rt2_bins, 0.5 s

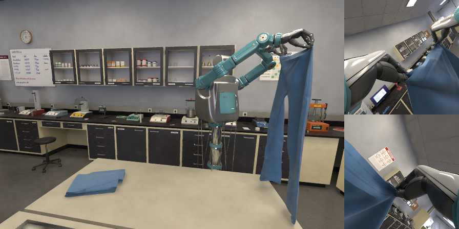R 695 -92 996, 74 24 -63, 51 43 75, 0, tips 15 37 125, 21 49 125, 4 48 125. L 471 97 999, 62 -4 -79, -78 -17 -60, 0, tips 15 -40 126, 23 -50 126, 6 -52 126. Base. Camera 1112 -1147 778, -85 49 -18, 49 87 1

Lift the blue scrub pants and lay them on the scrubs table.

0 128 128 128 128 128 128 255 128 128 128 128 128 128 128 128 128 128 128 128 128 128 128 254 128 128 128 128 128 128 128 128 128 128 128 128
